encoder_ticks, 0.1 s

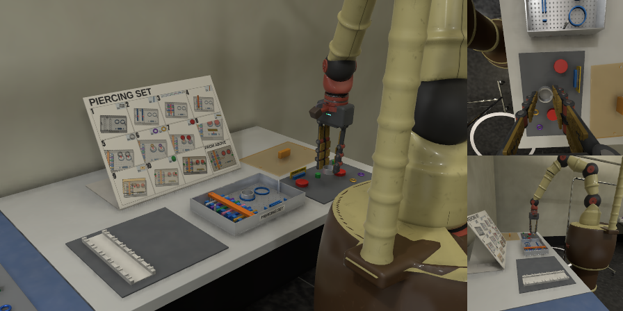R joints 26 12 44 94 0 29 56, 484 -226 66, 1 -1 -100, 99 14 1, 34. Torso joints 298. Base. Camera -428 726 605, 77 -52 -37, -56 -83 2
2349,2189,2544,3120,2045,2374,2680,34,298,0,0,2048

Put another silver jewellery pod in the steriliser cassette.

2309,2170,2535,3132,2043,2395,2722,28,298,0,0,2048
